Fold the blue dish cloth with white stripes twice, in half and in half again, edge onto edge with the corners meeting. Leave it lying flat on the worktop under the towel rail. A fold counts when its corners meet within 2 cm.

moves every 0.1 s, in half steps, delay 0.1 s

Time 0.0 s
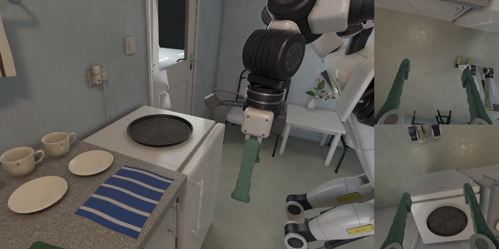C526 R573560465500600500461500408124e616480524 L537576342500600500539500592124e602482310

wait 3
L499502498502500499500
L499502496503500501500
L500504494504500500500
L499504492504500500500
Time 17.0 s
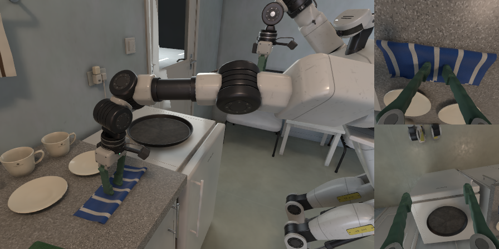C526 R573560465500600500461500408124e616480524 L447623379487599504467500406028e533536375

hold
hold
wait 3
L500508500500500500490
L500508500500500500490
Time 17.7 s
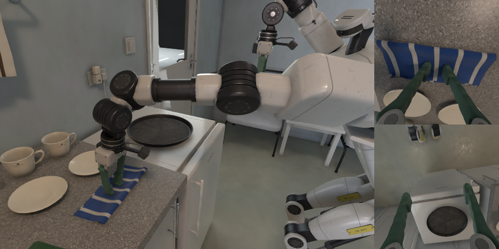C526 R574560465500600500461500408124e616480524 L447623379488599504467500406028e533537377

L500508500500500500490
hold
hold
L499506498500500500493
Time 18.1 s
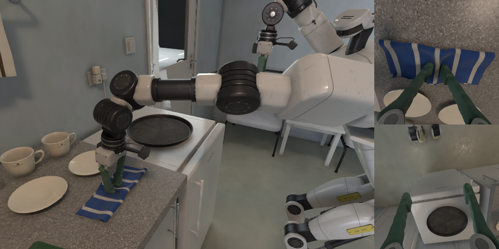C526 R573560465500600500461500408124e616480524 L447623379488599504467500406018e533537376

hold
hold
L500506500
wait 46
L500506500500500500496
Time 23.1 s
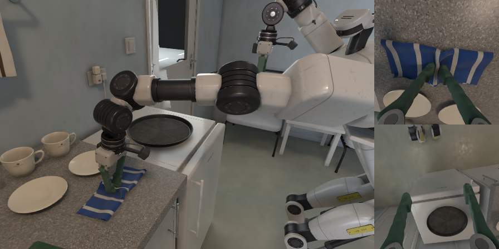C526 R573560465500600500461500408124e616480524 L447623379488599504467500406011e533537376

hold
L499508498
hold
hold
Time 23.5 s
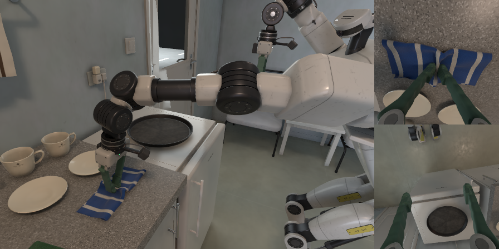C526 R573560465500600500461500408124e616480524 L447623379488599504467500406007e533537376

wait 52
L499506496
hold
hold
L499504498
L500494500
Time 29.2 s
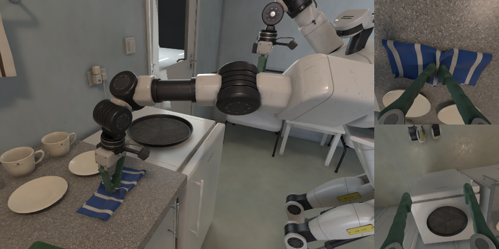C526 R573560465500600500461500408124e616480524 L447623378488599504467500406007e533537376

L499476503
L500444506501500502500
L505420513
L512410525501500504500
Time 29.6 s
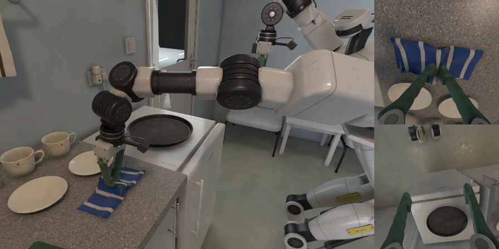C526 R573560465500600500461500408124e616480524 L447612380487599505467500406007e534530375

L515412539501500504500
L517424549
L519442555501500502500
L517464549501500504500
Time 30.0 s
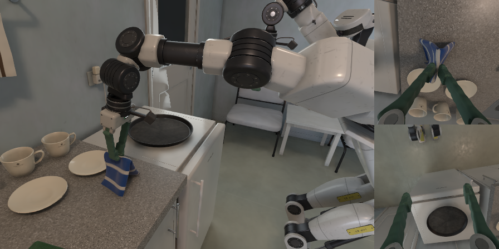C526 R573560465500600500461500408124e616480524 L451596390484598505467500406007e537517373

L513480533
L506492515
hold
L498502501
